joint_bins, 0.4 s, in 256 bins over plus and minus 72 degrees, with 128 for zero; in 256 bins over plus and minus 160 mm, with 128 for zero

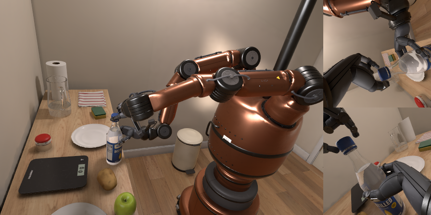R joints 6 96 12 67 2 -70 53, 688 -41 124, 86 50 -13, 50 -86 0, 57, tips 13 5 104, 18 75 105, 4 75 105, -10 75 102. L joints -14 96 -75 28 -60 -83 15, 684 -40 236, 60 -47 -65, 59 81 -4, 26, tips 13 -13 104, 13 -66 105, 5 -37 61, -8 -33 55. Torso joints 262. Camera 789 641 650, -35 -81 -46, -94 32 13

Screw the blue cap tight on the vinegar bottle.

128 128 128 128 128 128 128 134 128 128 128 128 128 128 128 128 128 128 128 128 102 124 130 176 140 139 117 82 128 128 128 128 128 128 128 128 128 128 128 128 128
